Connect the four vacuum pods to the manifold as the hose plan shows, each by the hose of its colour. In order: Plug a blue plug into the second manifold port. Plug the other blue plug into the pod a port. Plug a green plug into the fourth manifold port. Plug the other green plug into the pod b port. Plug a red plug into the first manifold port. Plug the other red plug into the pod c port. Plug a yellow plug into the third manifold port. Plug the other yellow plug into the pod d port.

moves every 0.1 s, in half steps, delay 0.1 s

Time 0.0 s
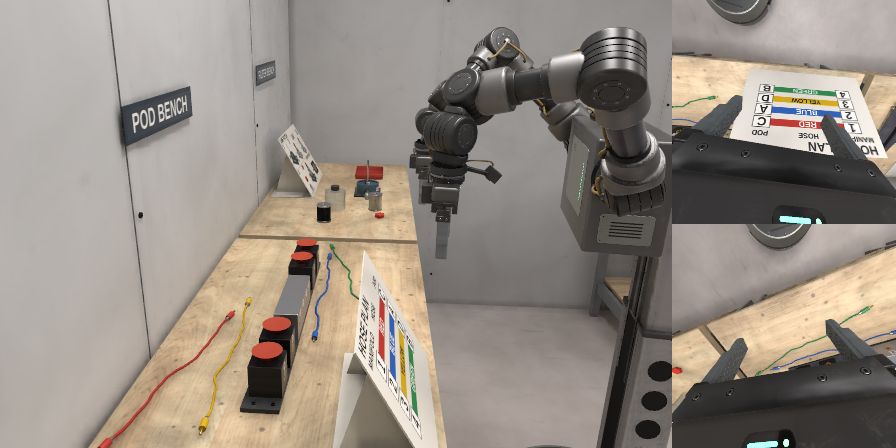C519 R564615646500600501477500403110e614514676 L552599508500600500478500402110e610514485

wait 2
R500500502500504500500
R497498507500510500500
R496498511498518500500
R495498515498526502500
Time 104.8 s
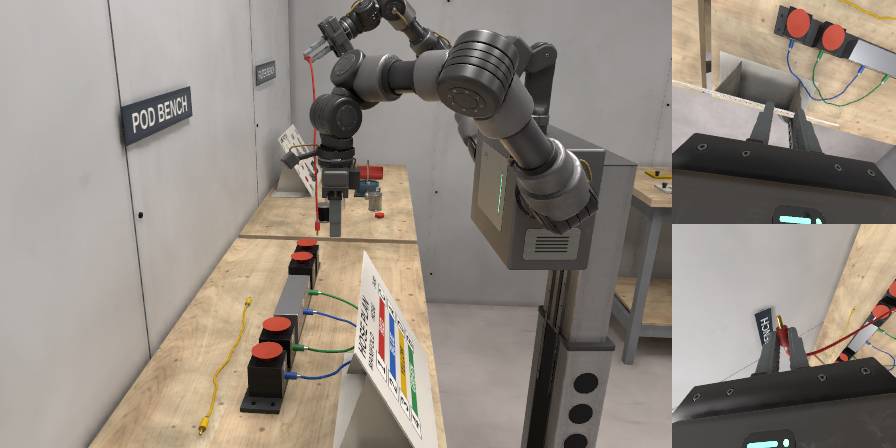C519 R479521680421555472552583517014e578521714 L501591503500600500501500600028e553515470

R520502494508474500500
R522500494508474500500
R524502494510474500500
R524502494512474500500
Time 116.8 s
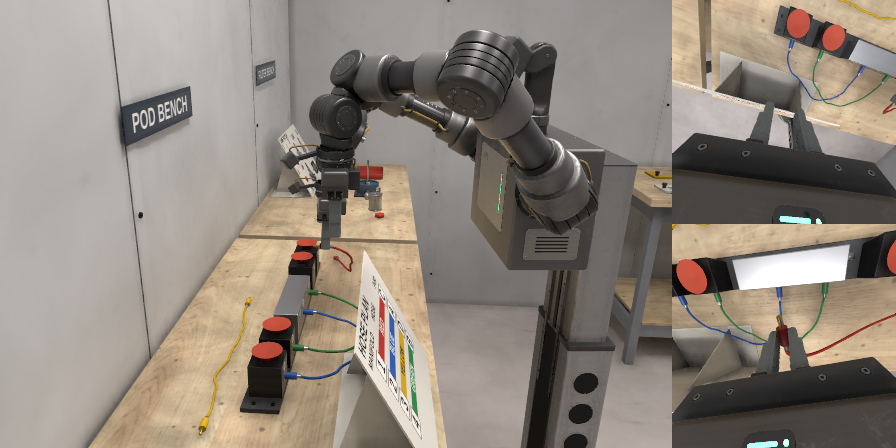C519 R494629580495599490496510599014e522537639 L501591503500600500501500600028e553515470

R492548452500510496500
R492550452500508496500
R492550456500508496500
R492554460500508496500
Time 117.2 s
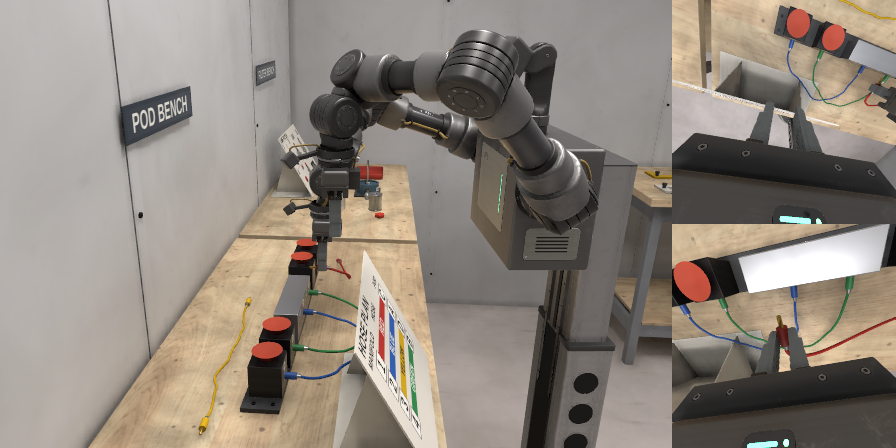C519 R492639569498600491503509600014e520546627 L501591503500600500501500600028e553515470

R494560464500506498500
R494564474500504500500
R496566482
R496568490
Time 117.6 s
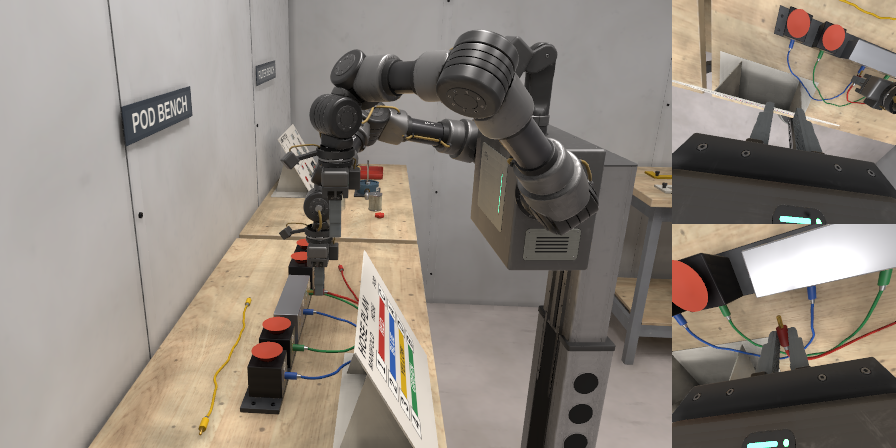C519 R491652562500600491508509599014e519557617 L501591503500600500501500600028e553515470

R496566494
R496558496
R496546498e498542492
R498534500
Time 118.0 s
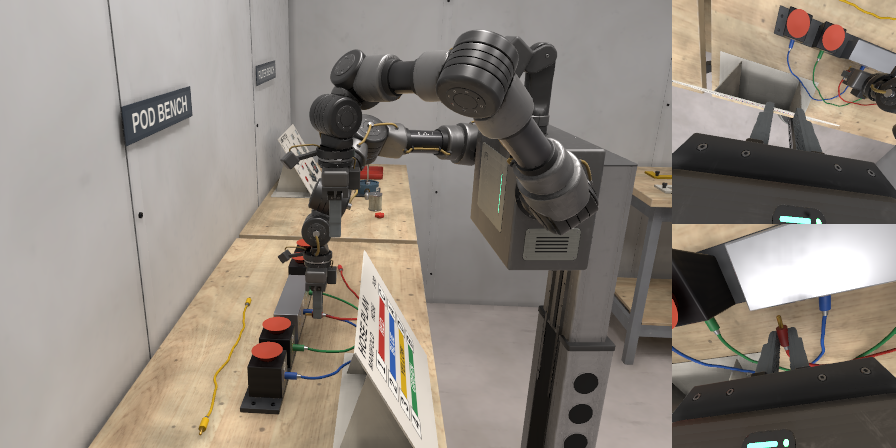C519 R490666560500600491508509599014e518568614 L501591503500600500501500600028e553515470

R498526502
R500514502
hold
hold
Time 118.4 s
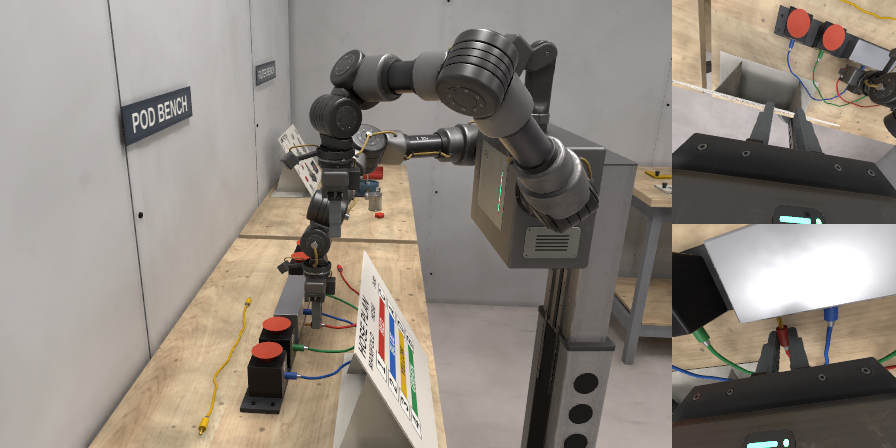C519 R489672560500600491508509599014e518573613 L501591503500600500501500600028e553515469

hold
hold
R498500502
R496498502
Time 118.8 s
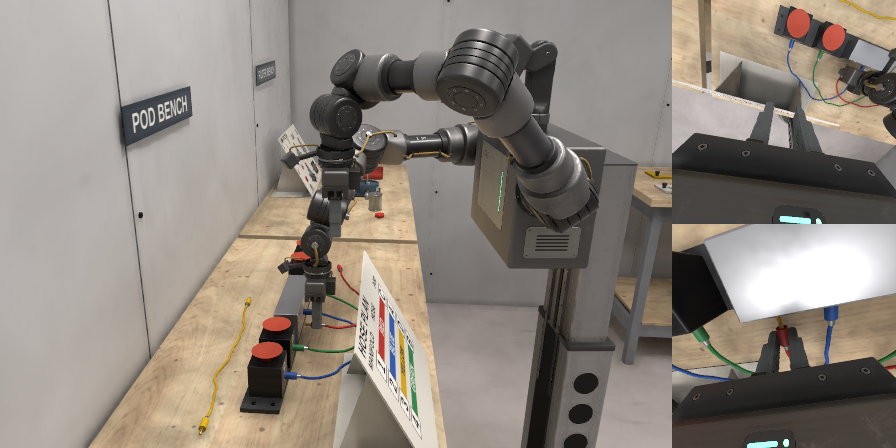C519 R490672560500600491508509599014e518573613 L501591503500600500501500600028e553515469

R494496504
R492494504
R492496506
R494498504
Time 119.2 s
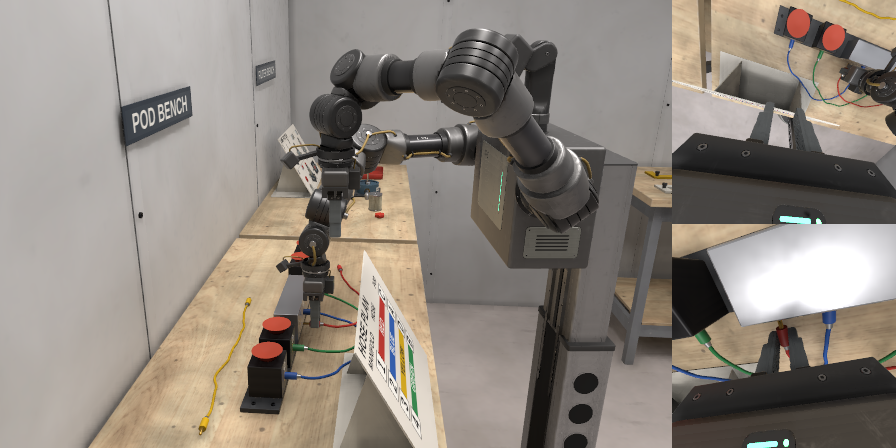C519 R488671560500600491508509599014e518573613 L501591503500600500501500600028e553515469

R494500502e500510502
R496500500
R496500500
R496498500
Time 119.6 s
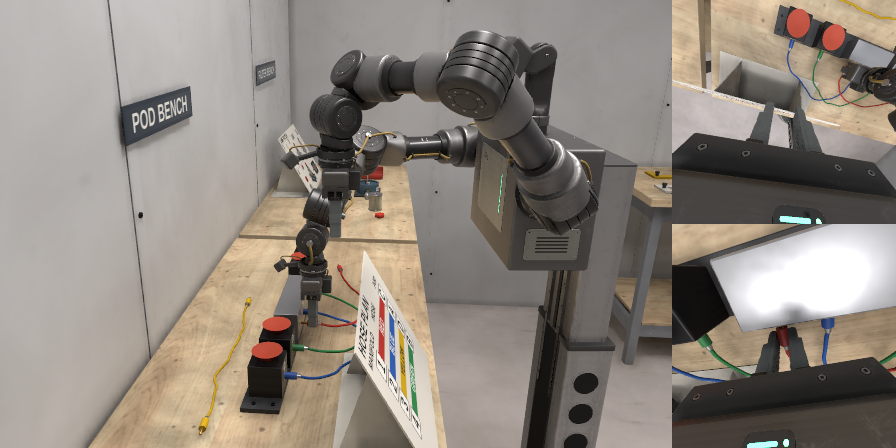C519 R487671561500600491508509599014e518574614 L501591503500600500501500600028e553516470

R496500500
R496498500
R496498500
hold
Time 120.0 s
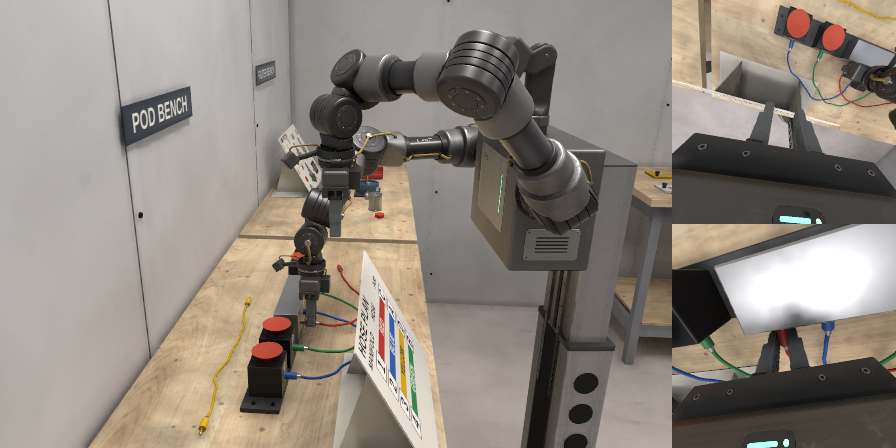C519 R486671561500600491508509599014e518574613 L501591503500600500501500600028e553516470

hold
R498498500
R500500500
hold
hold
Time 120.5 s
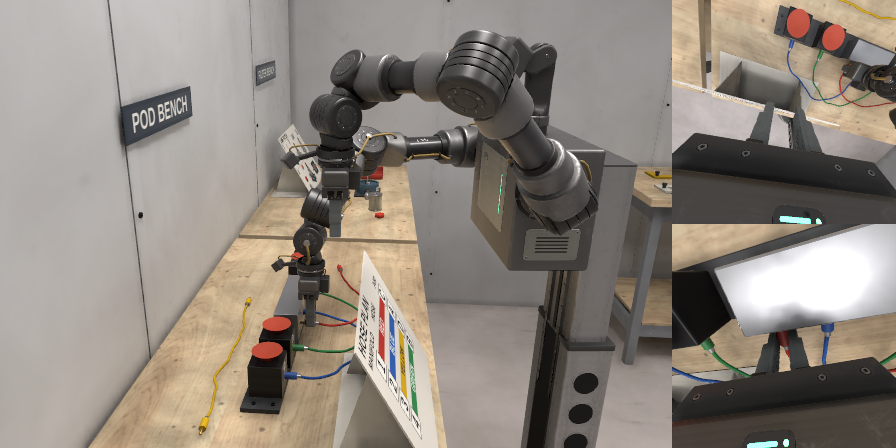C519 R486671561500600491508509599014e518575613 L501591503500600500501500600028e553516470

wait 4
R500498500
R496498500
R494498500
R494498500
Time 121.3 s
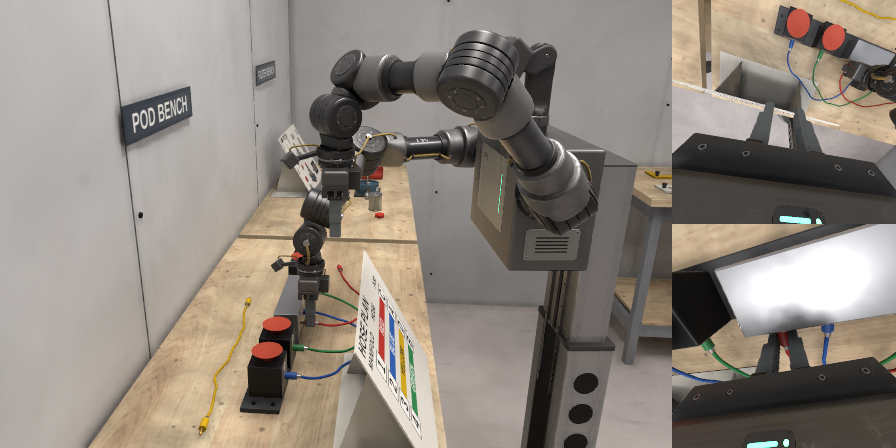C519 R486671561500600491508509599014e518575613 L501591503500600500501500600028e553516470

R492498500
R490498500
R488498500
R488498500
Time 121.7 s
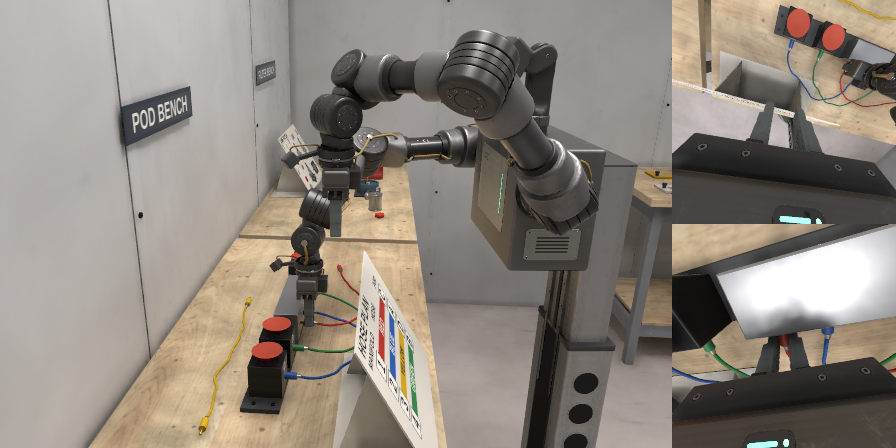C519 R485671561500600491508509599014e518575612 L501591503500600500501500600028e553516470

R488498502
R488498500
R486498500
R484498500
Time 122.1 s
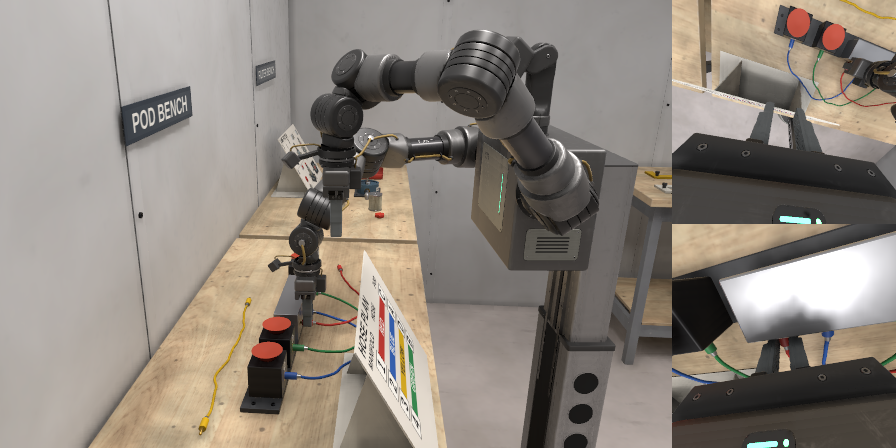C519 R484671561501600491508509599014e519575611 L501590503500600500501500600028e553516470

R482498500
R480498500
R480498500
R480498500e498512498
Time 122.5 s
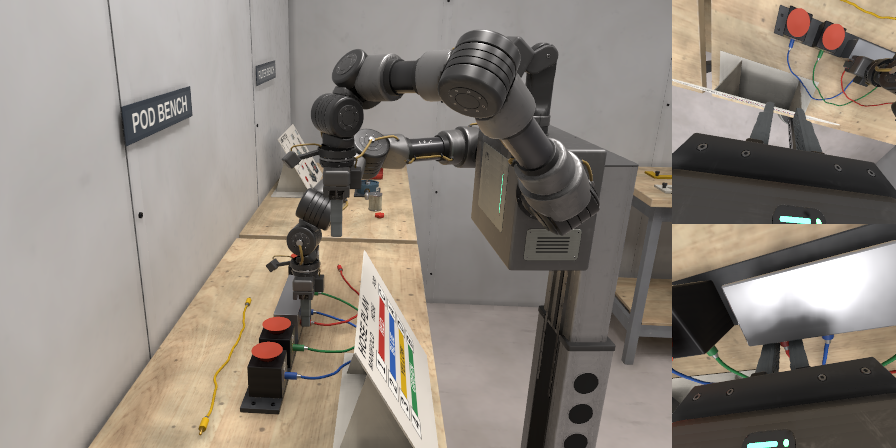C519 R483671561501600491508509599014e519576610 L501590503500600500501500600028e553516470

R480498500
hold
hold
hold
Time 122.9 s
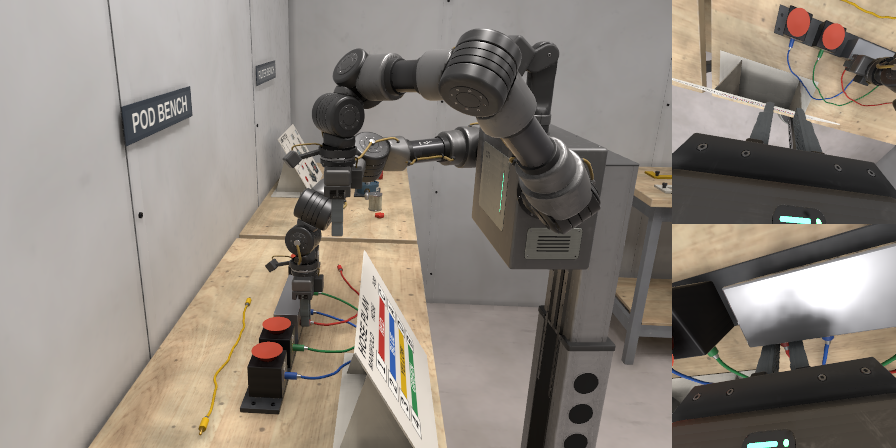C519 R483671561502600491508509599014e519578610 L502590503500600500501500600028e553515470

R486498500
R490498500
R494498500
R498496500
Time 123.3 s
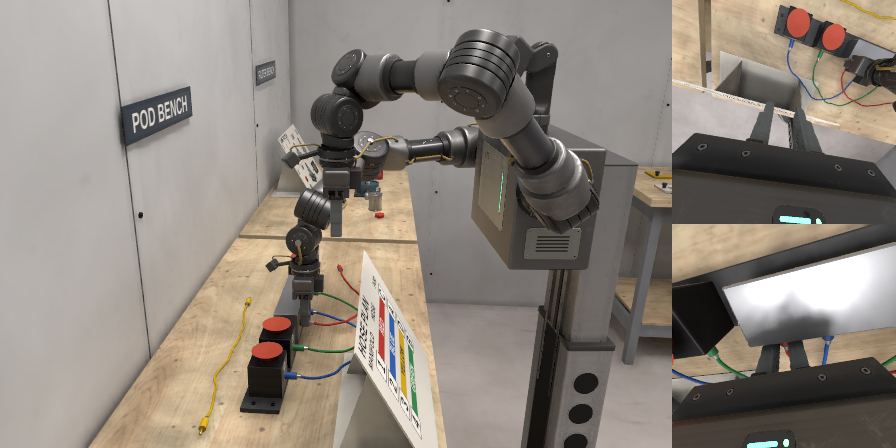C519 R483671561501600491508509599014e519578610 L501591503500600500501500600028e553515470

R502496500
R504496500
R506496500
R506496500500500500500
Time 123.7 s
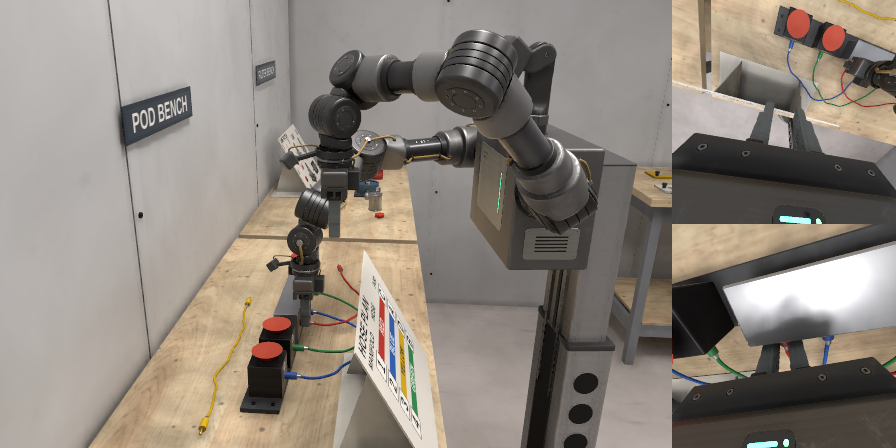C519 R483671561500600491508509599014e518577612 L500591503500600500501500600028e553515470

hold
hold
hold
R502498500
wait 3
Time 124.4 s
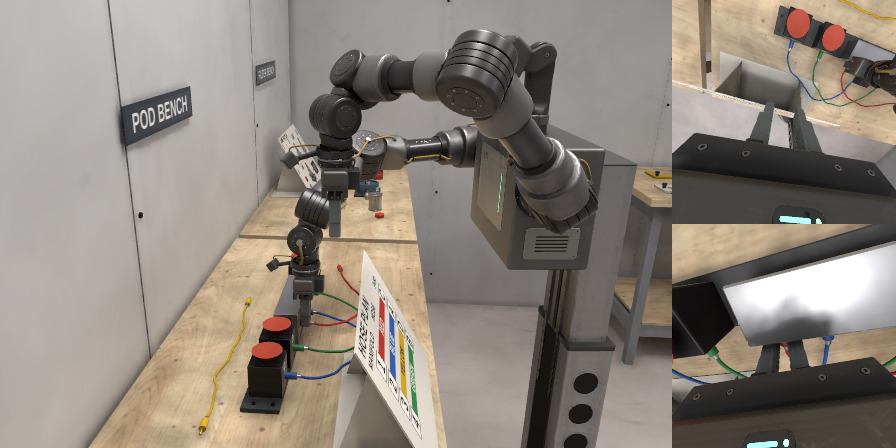C519 R483671561500600491509509599014e519577612 L500591503500600500501500600028e553515470

R500500500
hold
hold
hold
R500500500500500500515
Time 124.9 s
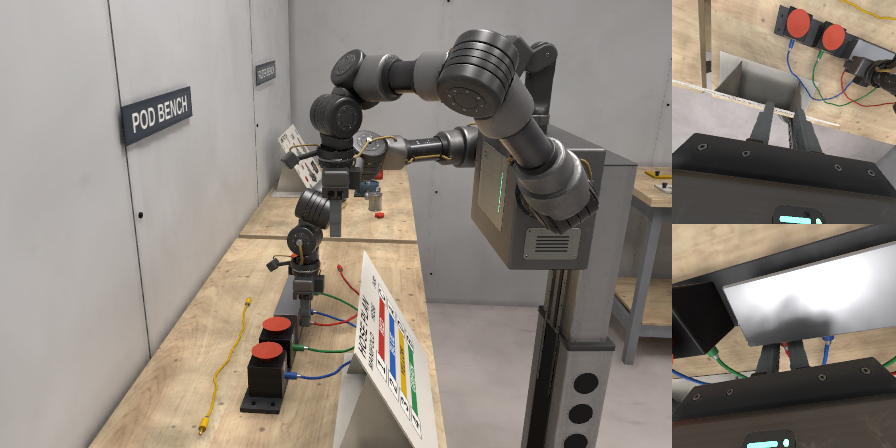C519 R483671561500600491508509599014e519577612 L501591503500600500501500600028e553515470

R500500500500500500512
hold
hold
hold
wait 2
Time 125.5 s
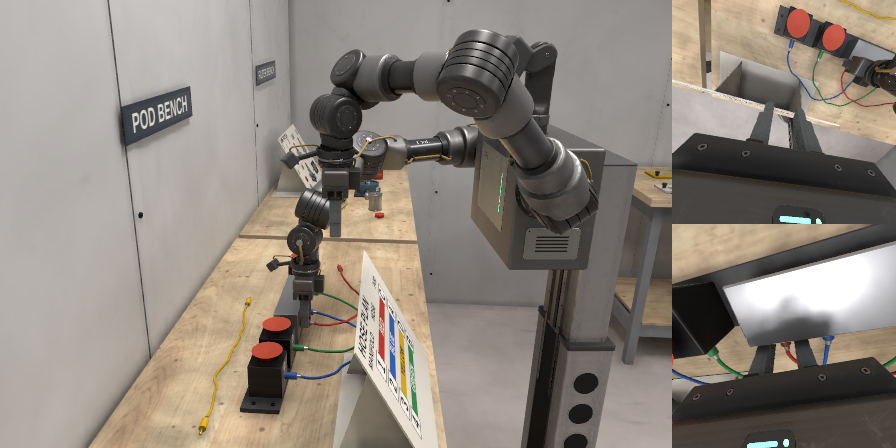C519 R483671561500600491508509599026e519577611 L501591503500600500501500600028e553515470

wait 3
R502496500
R506484500
R508470500
R508456500
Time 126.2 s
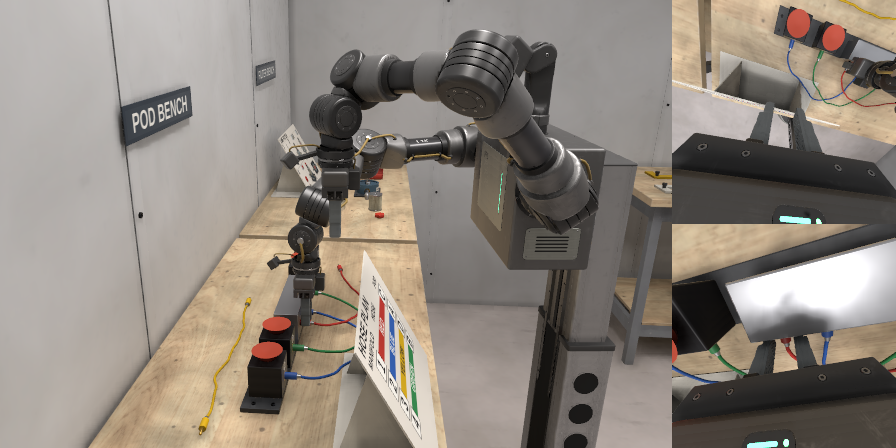C519 R483669561500600491508509599026e518576612 L501591503500600500501500600028e553515470

R506444502
R504428506
R508422514500504500500
R516434538502512500500
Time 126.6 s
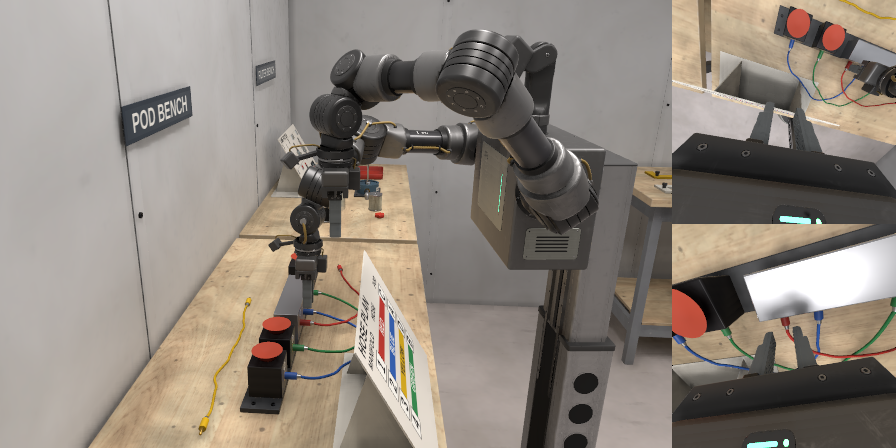C519 R484656562499600491509509599026e518568615 L501591503500600500501500600028e553515470

R522456564502522500500
R523476578502528498500
R521486582502530498500
R521492582502532498500
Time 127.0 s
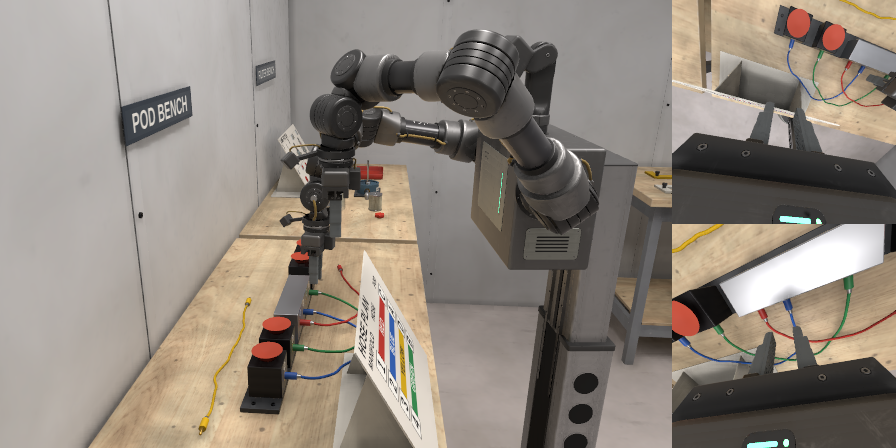C519 R489647575498600493525508596026e516559630 L501591503500600500501500600028e553515470

R523492582502534498500e499490582
R523494582502534498500
R523496582502532498500
R521496584502530498500e511478574
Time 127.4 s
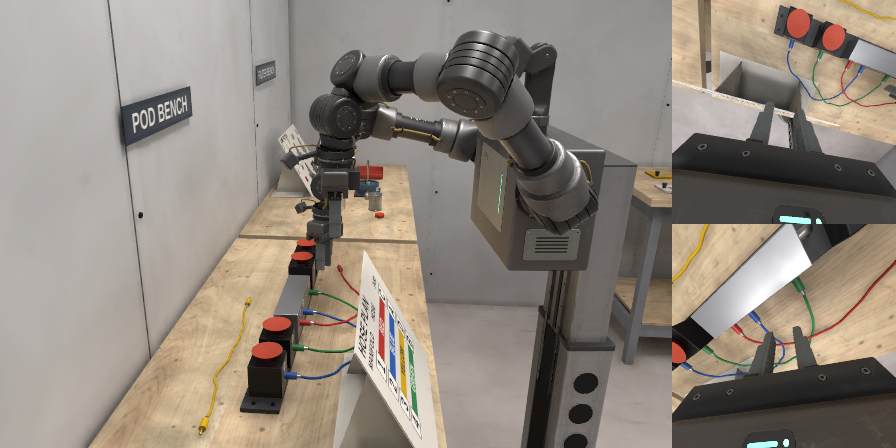C519 R494646593497600494548507587026e515558648 L501591503500600500501500600028e553516470

R521498586502530498500
R523498586502528498500e519486576
R523500584500528500500
R517502584500526500500
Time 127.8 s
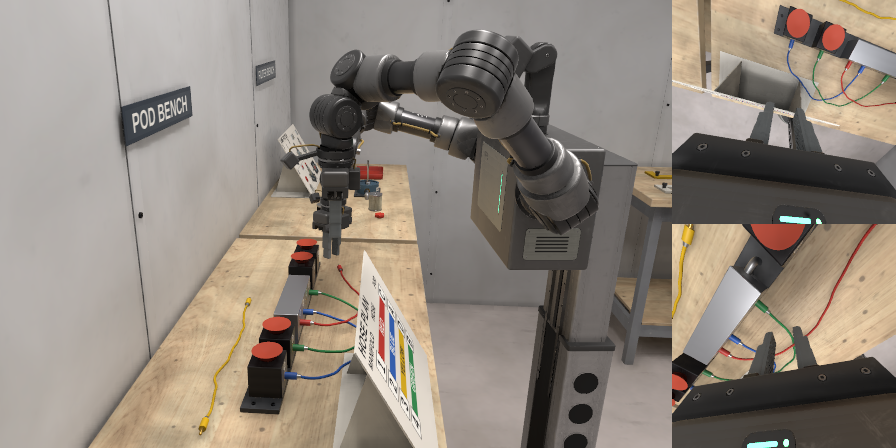C519 R498645611496600496566505575026e518555665 L501591503500600500501500600028e553515470

R513506584500522498500
R513510584500522498500
R515512584502522500500e529504570
R517512582502520500500
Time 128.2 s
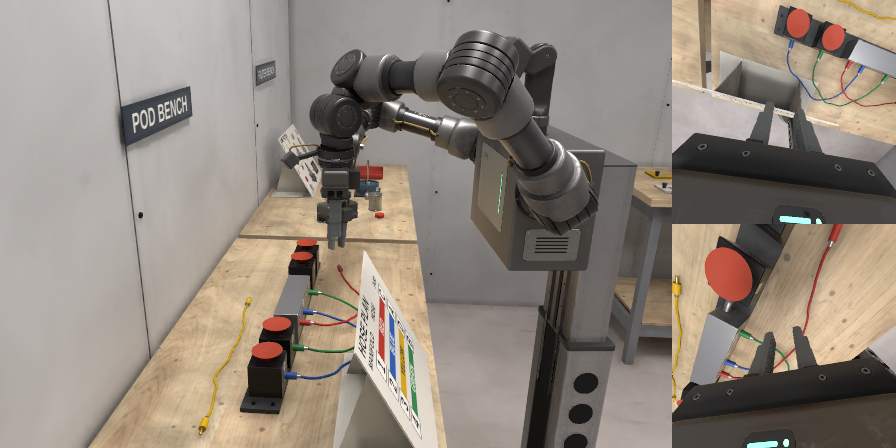C519 R502647628496600496578506562026e524556682 L501591503500600500501500600028e553516470

R517510580500520500500
R519512580500522500500
R519516582500524500500
R513524580500526500500
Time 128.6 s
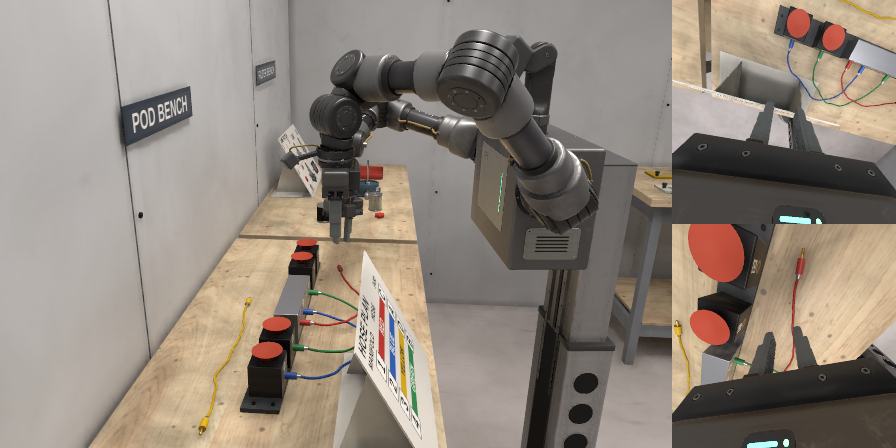C519 R505649644495600497586506551026e532558697 L501591503500600500501500600028e553515470

R507532574500528500500e536520548
R502548560500530500500
R496558544502528500500
R494564530502522500500
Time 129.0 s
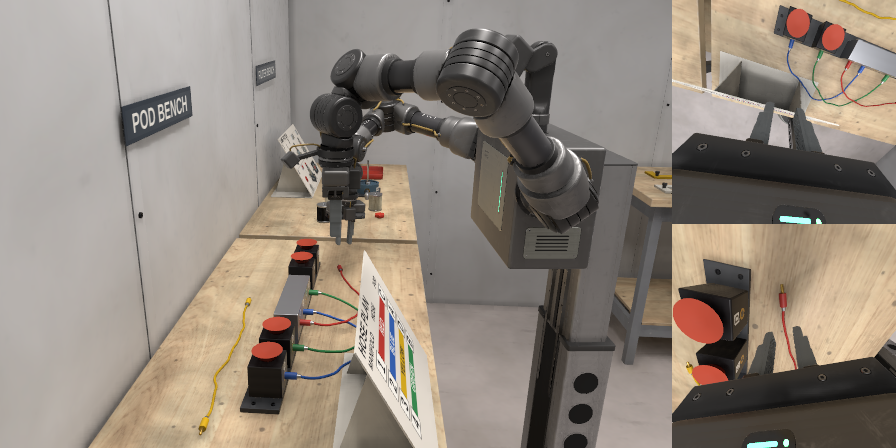C519 R507658660495600498595506530026e539563708 L501591503500600500501500600028e553515469

R492556518500516500500
R494542510500512500500
R496528504500508500500
R498514502
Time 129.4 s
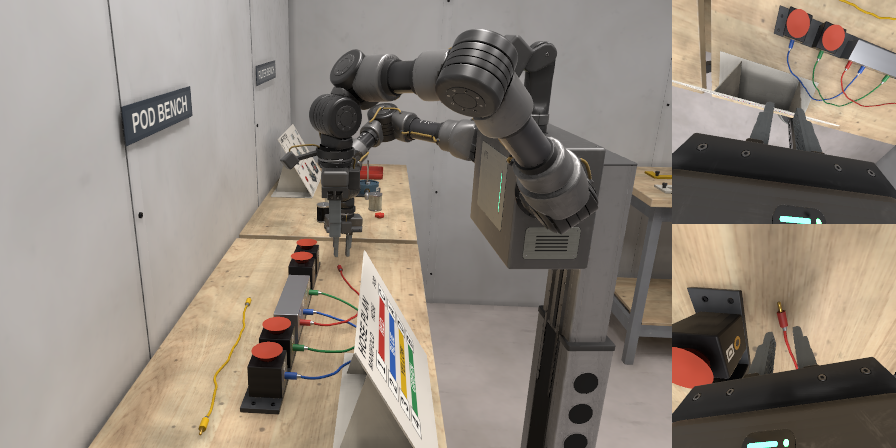C519 R505669664495600499598505519026e539571709 L501591503500600500501500600028e553515469

R498504500500502502500
hold
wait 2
R502502500
R500504500
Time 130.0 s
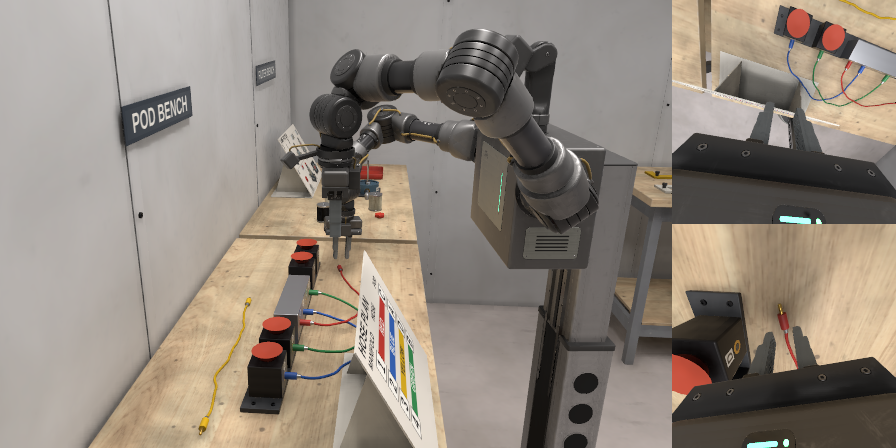C519 R505670664494600499598506517026e539573709 L501591503500600500501500600028e553515469

R500508500
R500510502
R500512504500502500500
R498512504
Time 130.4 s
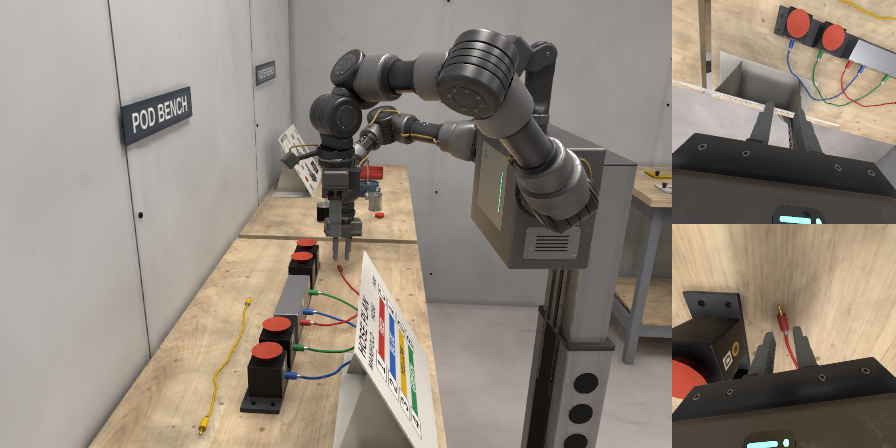C519 R505671664494600499598506517026e539574708 L501591503500600500501500600028e553515469

R500512502
R500510500
R500510500
R498510502
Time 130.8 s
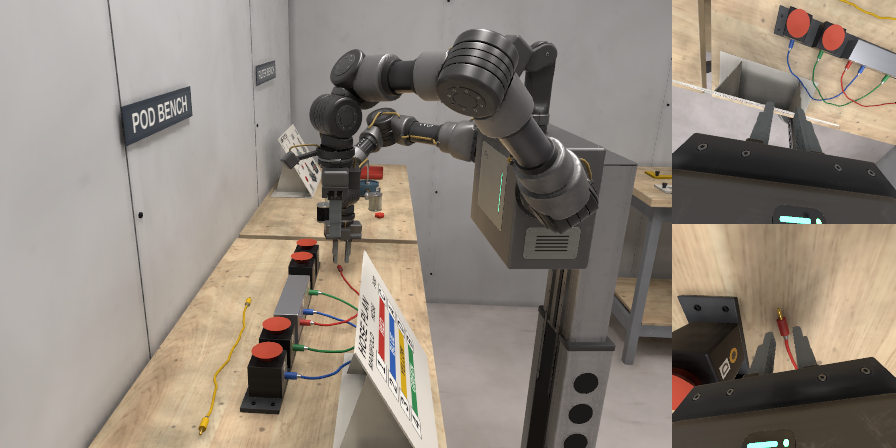C519 R505674665494600499598506516026e539575708 L501591503500600500501500600028e553515469

R498512502500502500500
R500512502
R502512500
R502510502
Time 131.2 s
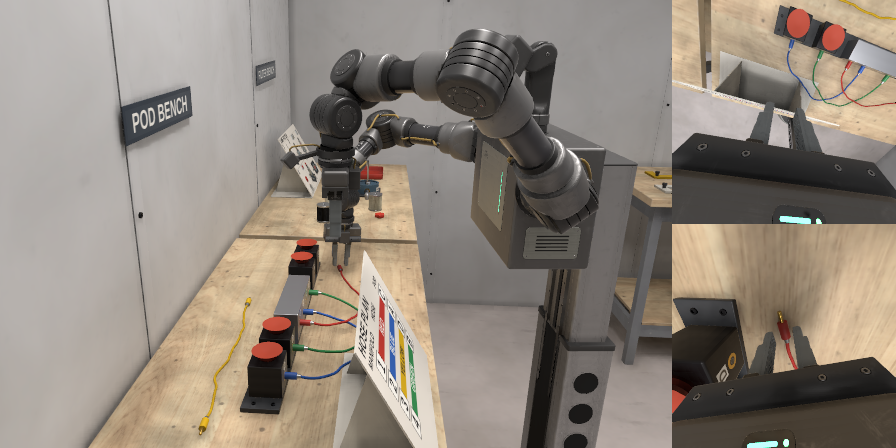C519 R504676665494600499599506516026e538577708 L501591503500600500501500600028e553515469

R500510502
R500512502
R500512500
R500508500
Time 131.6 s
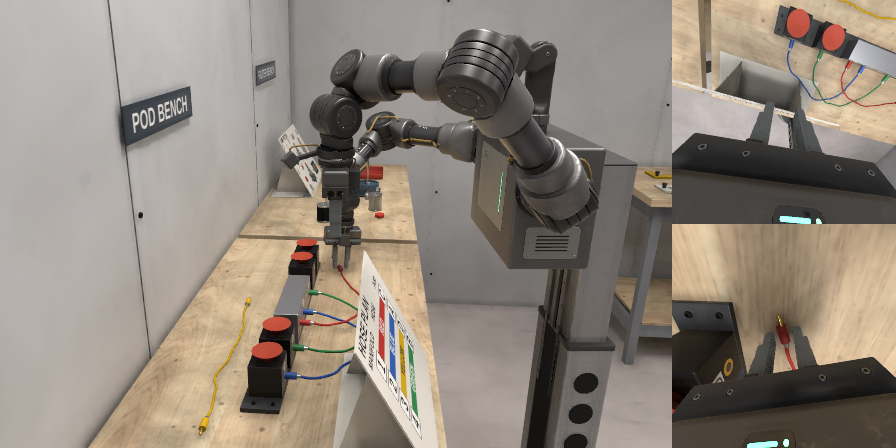C519 R504679665494600499599506516026e538578708 L501591503500600500501500600028e553515469

R500504498
hold
R500500500
hold
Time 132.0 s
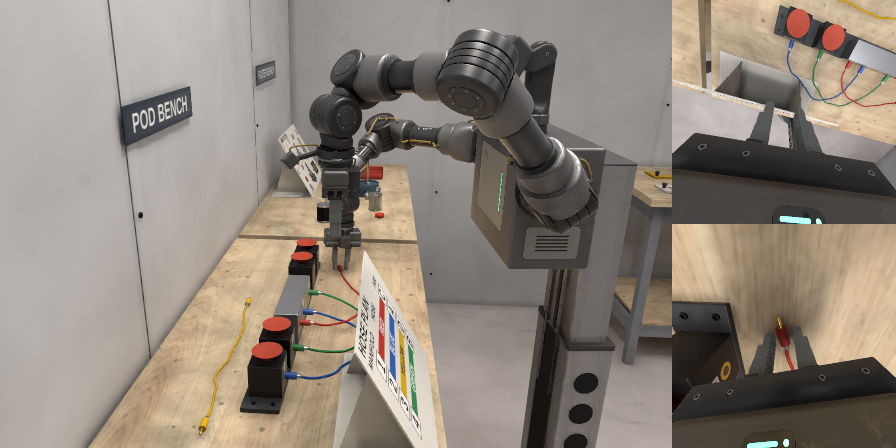C519 R504680665494600499599506516026e538579708 L501591503500600500501500600028e553515469

R500500500500500500475
hold
hold
hold
hold
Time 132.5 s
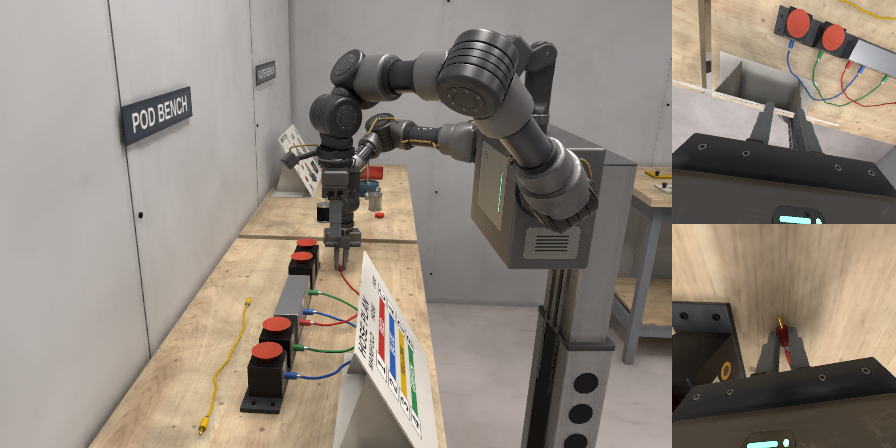C519 R504680665494600499599506516014e538579708 L501591503500600500501500600028e553515469

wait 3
R502492500
R504482500
R504472498500498498500
R504464496500496498500
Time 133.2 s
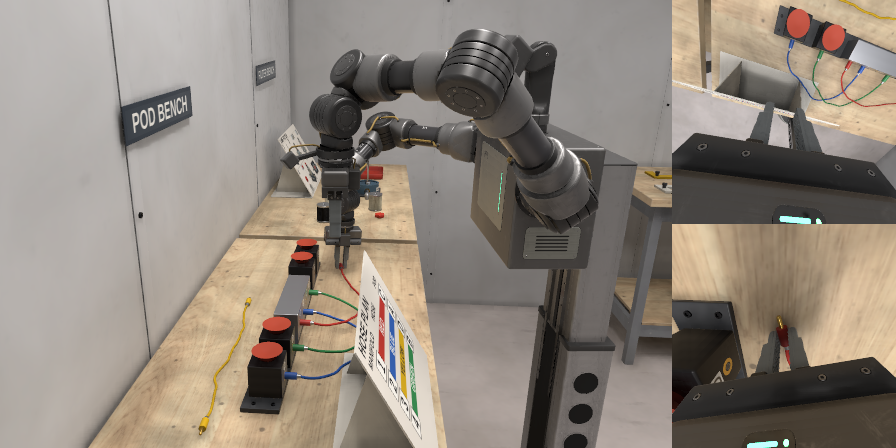C519 R505678665494600499599506516013e539578708 L501591503500600500501500600028e553515469

R504454494500492498500
R504450490500488498500
R504456484500480498500
R502464480500474498500
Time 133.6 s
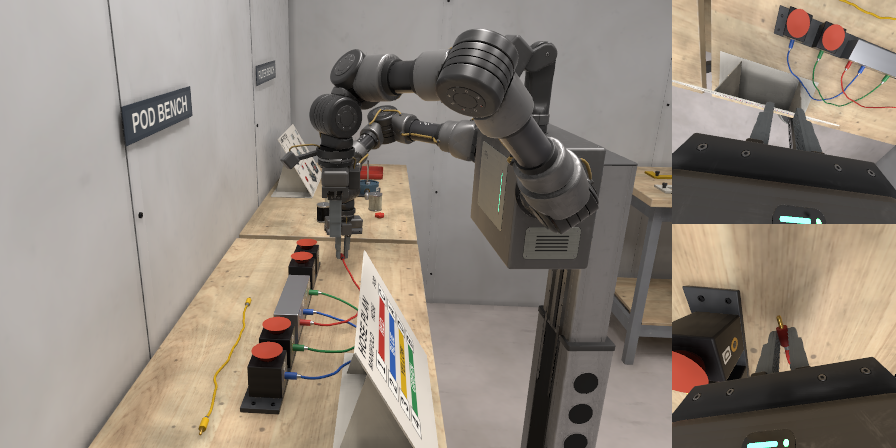C519 R506668663496600499597504523013e539573709 L501591503500600500501500600028e553515469

R500478476500470496500
R494488474502470498500
R492494472502470498500
R494494472500470498500
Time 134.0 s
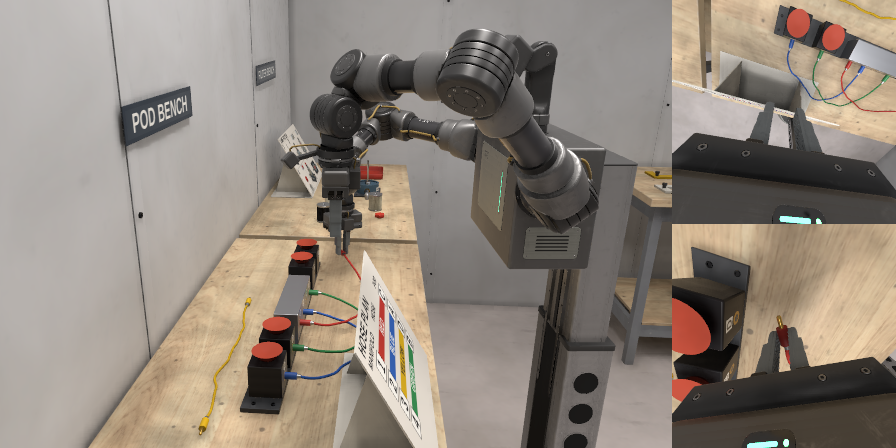C519 R505664658498600499590503544013e537570706 L501591503500600500501500600028e553515469

R494494472500468498500e482488476
R494496474500468500500
R494496474500470500500
R494496474500470500500
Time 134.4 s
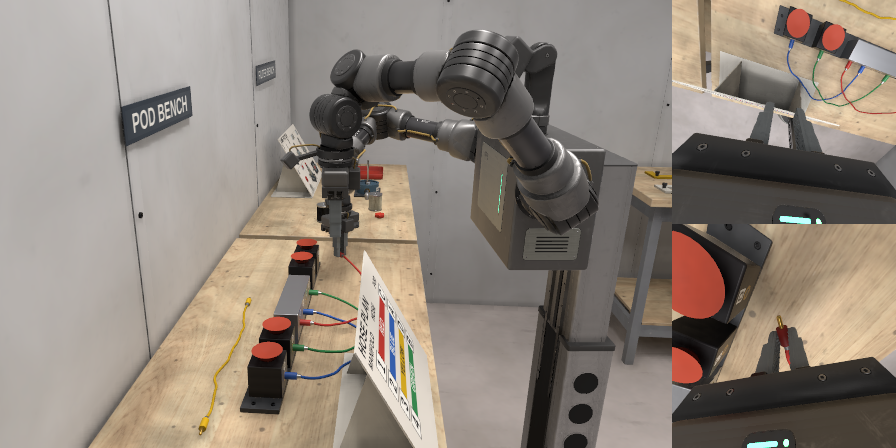C519 R504663653499600498577502563013e533568700 L501591503500600500501500600028e553515470

R494498474502468500500
R494498474502468500500
R494496474500470498500
R494496474500470498500
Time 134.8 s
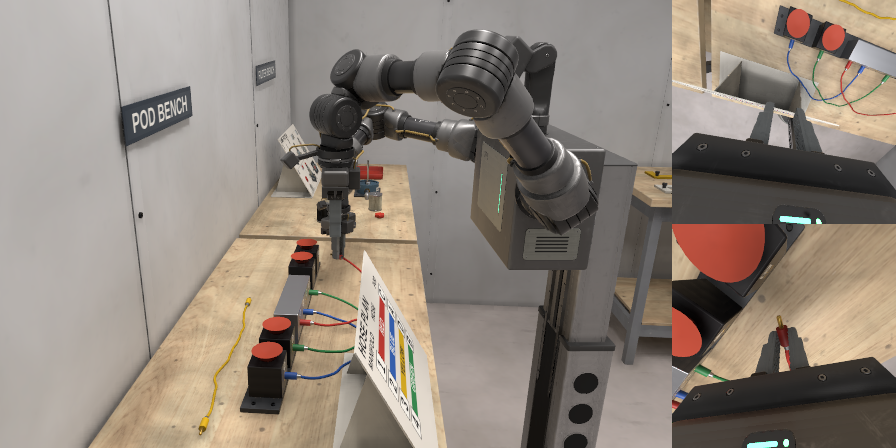C519 R503662647500600499561501579013e529567695 L501591503500600500501500600028e553515470

R492500472500468500500
R492502470500468500500
R490504468500470500500
R486508468500470500500e482496466
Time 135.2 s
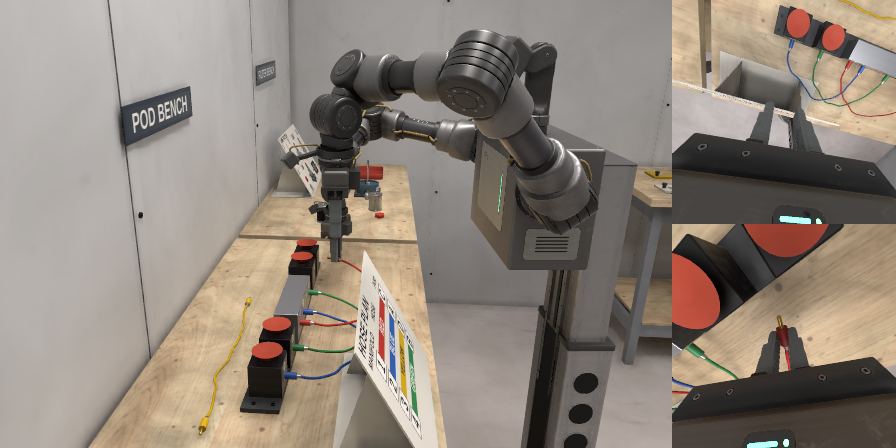C519 R501662641501600499541500591013e526567690 L501591503500600500501500600028e553515470

R484516468500470500500
R482522468500470502500
R482526474498472502500
R482526480498478500500
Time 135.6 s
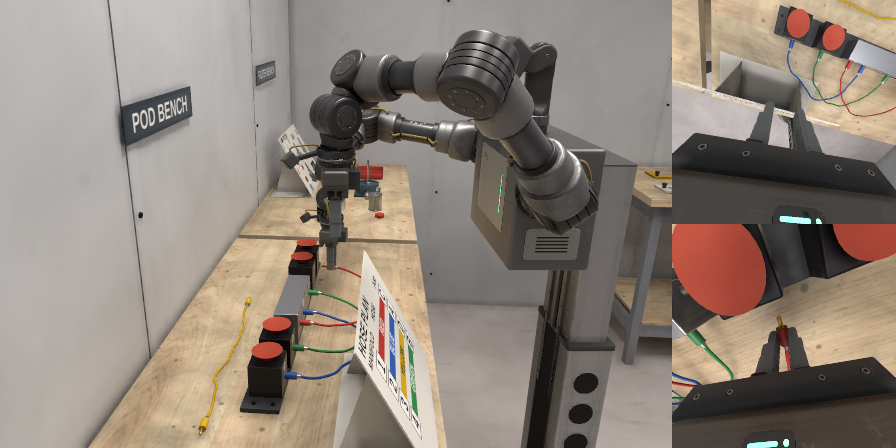C519 R497666634500600500520500598013e522567682 L501591503500600500501500600028e553515470

R486522488500484500500
R488518492500490500500
hold
hold
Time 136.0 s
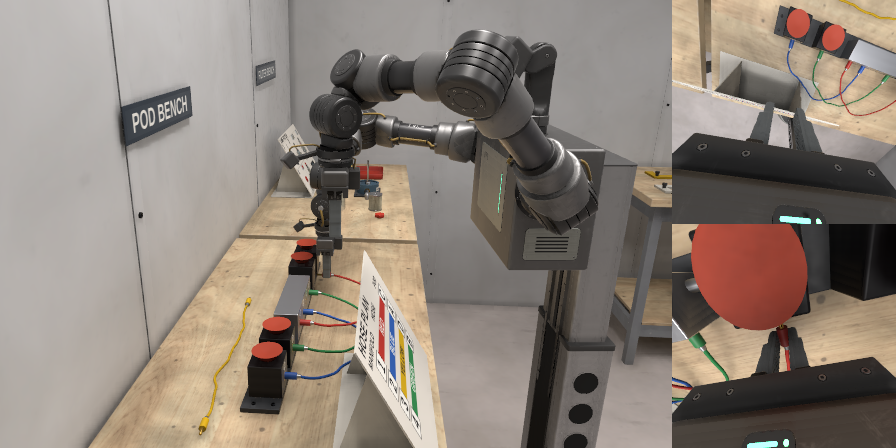C519 R494671632501600499509501600013e520571678 L501591503500600500501500600028e553515470

hold
R500500500
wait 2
R498498498
hold
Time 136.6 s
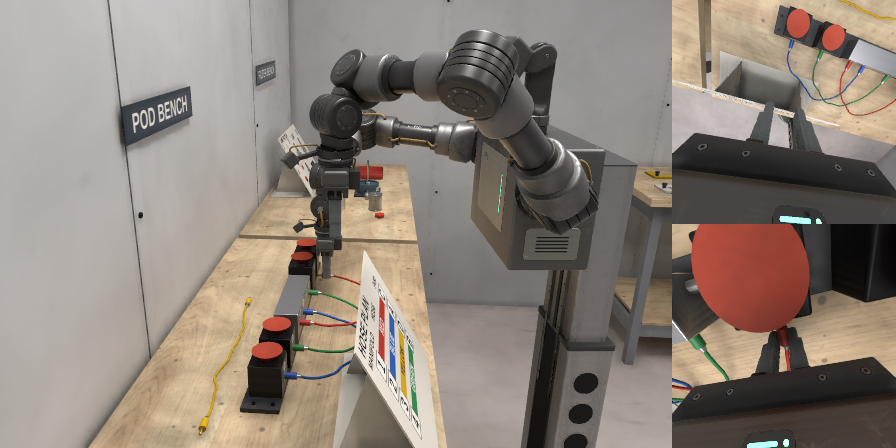C519 R494671632501600499509501600013e520571678 L501591503500600500501500600028e553515470

R496496500
R496498500
R494498500
hold
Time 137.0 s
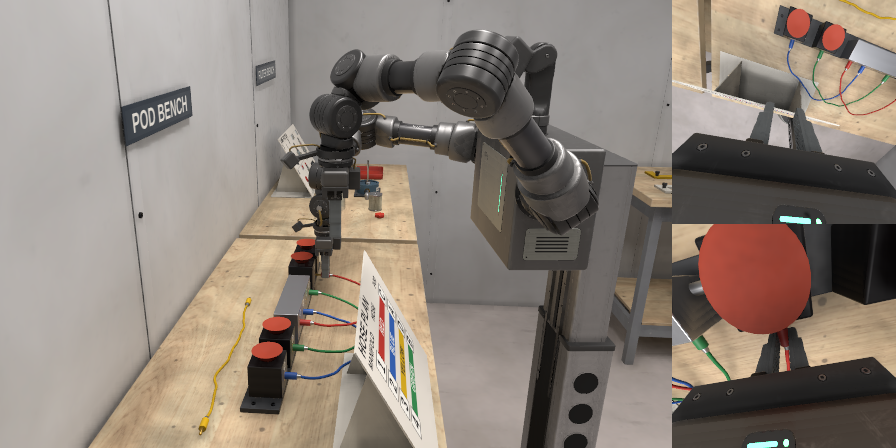C519 R493670632501600499509501600013e520571677 L501591503500600500501500600028e553515470

R494498500
R494498500
R494498500
R496500500
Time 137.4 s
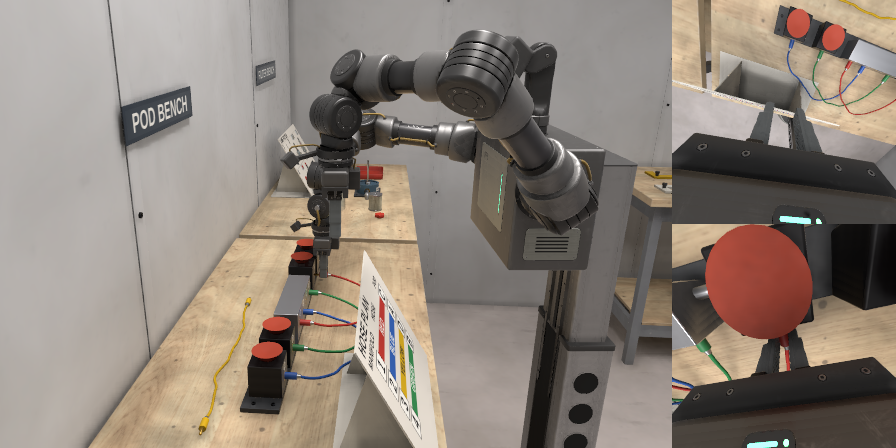C519 R492670632501600499509501600013e519571677 L501591503500600500501500600028e553515470

R496500500
R500500500
hold
hold
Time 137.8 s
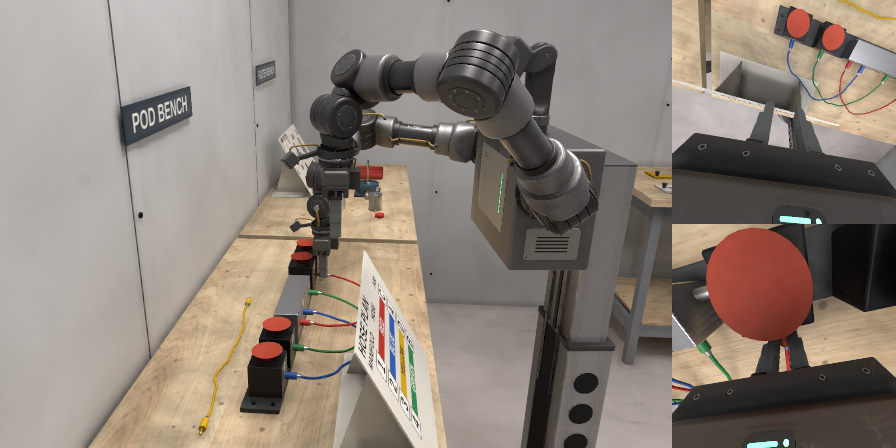C519 R492670632501600499509501600013e519571676 L501591503500600500501500600028e553515470

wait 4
R496500500
R494500500
R492500500
R490498500
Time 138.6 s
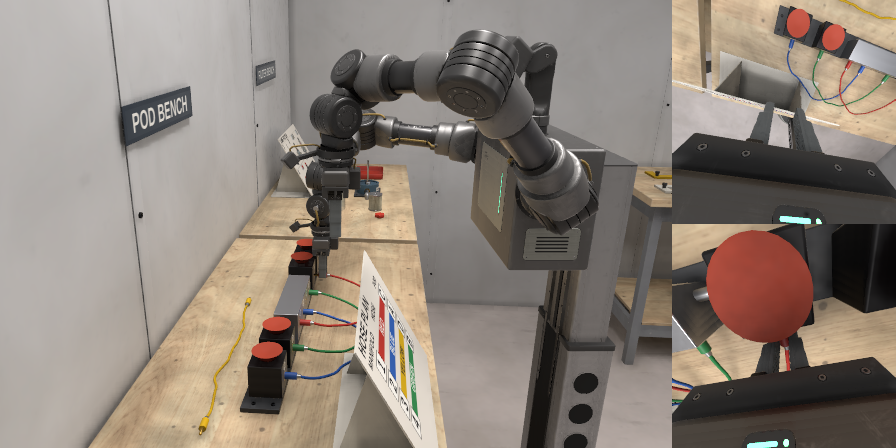C519 R492670632501600499509501600013e519571676 L501591503500600500501500600028e553515470

R490496500
R490498500
R490498500
R490498500
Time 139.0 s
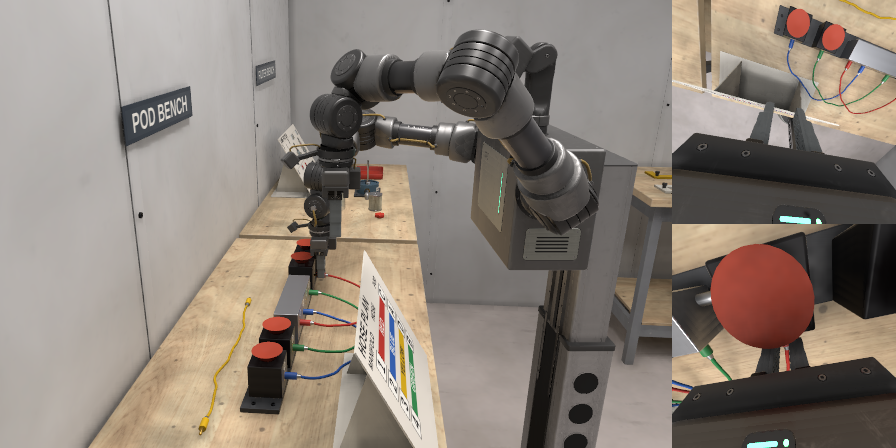C519 R490671632502600499509501600013e519571675 L501591503500600500501500600028e553515470

R490498502
R488498502
R486498502
R484500502
